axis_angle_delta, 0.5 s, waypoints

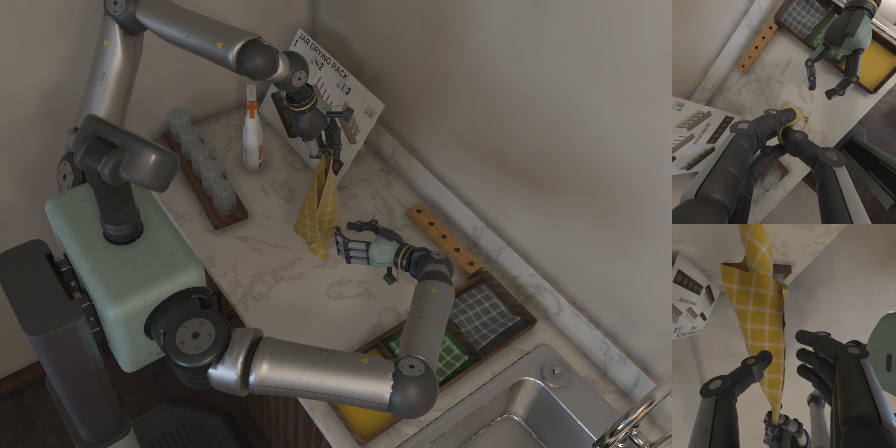R 518 -70 1171, -28 93 -25, -96 -29 1, 27, tips 0 -23 144, 23 22 146, 0 22 146, -23 22 146. L 520 32 1340, 33 -16 -93, -80 -57 -19, 0, tips 0 3 145, 23 4 145, 0 -12 150, -23 1 145. Base. Camera -124 -770 2320, 42 49 -76, 81 -58 8

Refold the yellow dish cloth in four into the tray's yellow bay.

right position: -2.5 2.5 -5.0; gripper: 2.4; thumb: 0.0 0.0 0.0; index: 0.0 0.0 0.0; middle: 0.0 0.0 0.0; ring: 0.0 0.0 0.0
left position: 0.0 0.0 0.1; thumb: 0.0 -0.7 -0.3; index: 0.0 0.0 0.0; middle: 0.0 1.3 -0.4; ring: 0.0 0.0 0.0
base: 0.0 0.0 0.0
